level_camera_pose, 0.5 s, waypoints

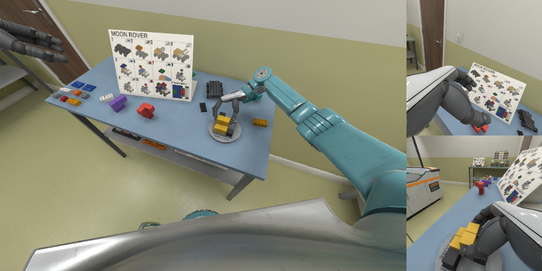R 88 459 390, -25 76 -60, -93 -1 37, 50, tips 15 12 124, 20 77 125, 4 77 125. L -341 154 340, 66 58 47, 59 0 -81, 69, tips 15 -5 124, 21 -88 125, 4 -89 126. Base. Camera 527, 0 83 55, 100 0 0
R522615348475576440407499537050t500500500i500500500m500500500 L415539335566558547559500419069t500500500i500500500m500500500 B500500500

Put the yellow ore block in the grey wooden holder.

R522617348475576440407499537035t500518498i501490498m500491498 Lt500501500
